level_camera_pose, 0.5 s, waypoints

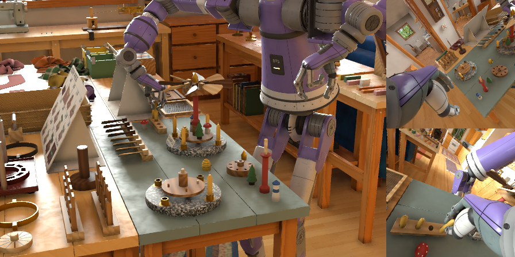R -154 597 2029, 0 100 0, 99 0 -10, 4, tips 15 36 124, 25 55 126, 7 55 125, -10 40 61. L 311 373 1360, 0 100 0, 100 0 5, 44, tips 15 -17 124, 23 -76 125, 6 -76 126, -10 -40 66. Base. Camera 701, -1 32 95, 100 2 0
R462649757500600500599500490004t500500500i500500500m500500500r500500500 L578593590500600500600500505044t500500500i500500500m500500500r500500500 B500500500

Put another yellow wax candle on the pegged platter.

R457649722500600500599500490000t502516494i497491497m499493496r500501496 Lr500500499
